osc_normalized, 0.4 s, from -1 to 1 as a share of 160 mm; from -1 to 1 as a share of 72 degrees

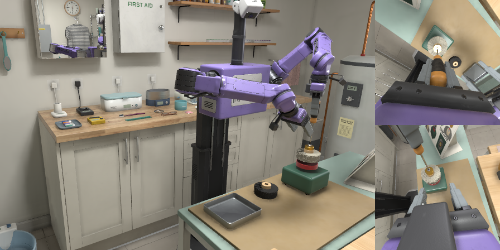R 485 -53 308, 2 71 -71, 100 -2 0, 60. L 454 72 360, 0 1 -100, 43 -90 0, 30. Base. Camera 1137 -1088 657, -77 56 -29, 58 81 2

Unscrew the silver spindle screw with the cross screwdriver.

[0.000, 0.000, 0.000, 0.000, 0.000, 0.000, -0.28, 0.007, -0.002, 0.000, 0.000, 0.001, 0.325, 0.55, 0.000, 0.000, 0.000]
